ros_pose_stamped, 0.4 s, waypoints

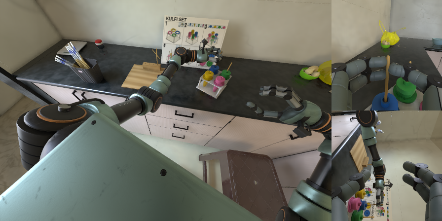R 479 -103 251, 0 100 0, 0 0 100, 52, tips 0 -35 146, 12 34 147, -12 34 147. L 786 87 193, 58 -81 0, -81 -58 0, 1, tips 0 11 130, 12 -7 130, -12 -7 130. Base. Head 32 57. Camera 114 37 544, 46 29 -84, 53 -85 0
right_pose: {position: {x: 0.4787, y: -0.1030, z: 0.2514}, orientation: {x: -0.001, y: -0.708, z: -0.706, w: 0.000}}
right_gripper: {position: 0.0525}
right_thumb: {thumb_x: 0.0000, thumb_y: -0.0353, thumb_z: 0.1457}
right_index: {index_x: 0.0115, index_y: 0.0342, index_z: 0.1467}
right_middle: {middle_x: -0.0115, middle_y: 0.0343, middle_z: 0.1470}
left_pose: {position: {x: 0.7861, y: 0.0869, z: 0.1926}, orientation: {x: 0.629, y: -0.324, z: 0.628, w: 0.324}}
left_gripper: {position: 0.0009}
left_thumb: {thumb_x: 0.0000, thumb_y: 0.0105, thumb_z: 0.1299}
left_index: {index_x: 0.0115, index_y: -0.0075, index_z: 0.1299}
left_middle: {middle_x: -0.0115, middle_y: -0.0073, middle_z: 0.1302}
base: {forward: 0.0000, left: 0.0000, turn_left: 0.000}
head: {pan: 0.557, tilt: 0.995}

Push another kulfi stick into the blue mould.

right_pose: {position: {x: 0.4788, y: -0.1029, z: 0.2513}, orientation: {x: -0.001, y: -0.708, z: -0.706, w: 0.000}}
right_gripper: {position: 0.0529}
right_thumb: {thumb_x: 0.0000, thumb_y: -0.0356, thumb_z: 0.1457}
right_index: {index_x: 0.0115, index_y: 0.0345, index_z: 0.1468}
right_middle: {middle_x: -0.0115, middle_y: 0.0345, middle_z: 0.1470}
left_pose: {position: {x: 0.7865, y: 0.0871, z: 0.1816}, orientation: {x: 0.629, y: -0.324, z: 0.628, w: 0.324}}
left_gripper: {position: 0.0000}
left_thumb: {thumb_x: 0.0000, thumb_y: 0.0066, thumb_z: 0.1279}
left_index: {index_x: 0.0115, index_y: -0.0054, index_z: 0.1294}
left_middle: {middle_x: -0.0115, middle_y: -0.0054, middle_z: 0.1291}
base: {forward: 0.0002, left: 0.0001, turn_left: 0.000}
